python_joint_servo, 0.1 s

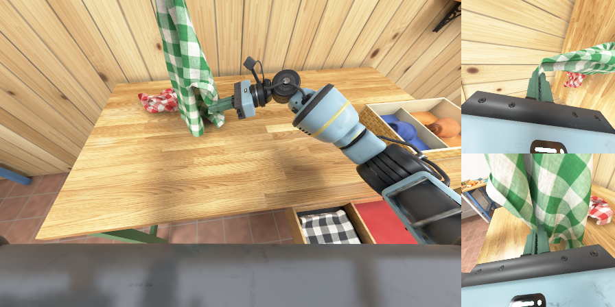R joints 92 22 -58 81 -67 52 -55, 584 53 947, 1 95 -31, 100 -1 0, 2. L joints 154 32 -80 93 -112 87 -30, 613 152 1292, 86 0 -50, -50 0 -86, 2. Torso joints 358. Base. Head 0 55. Camera 203 0 1248, 57 0 -82, 0 -100 0
right.servo_j([1.614, 0.377, -1.017, 1.408, -1.165, 0.910, -0.956])
right.gripper.move(0.002)
left.servo_j([2.689, 0.557, -1.397, 1.624, -1.961, 1.512, -0.528])
left.gripper.move(0.002)
torso.move(0.358)
base.move(0.000, 0.000, 0.000)
head.move(0.001, 0.960)

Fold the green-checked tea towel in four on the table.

right.servo_j([1.607, 0.409, -1.002, 1.423, -1.150, 0.930, -0.966])
left.servo_j([2.689, 0.556, -1.397, 1.625, -1.963, 1.512, -0.525])
left.gripper.move(0.000)
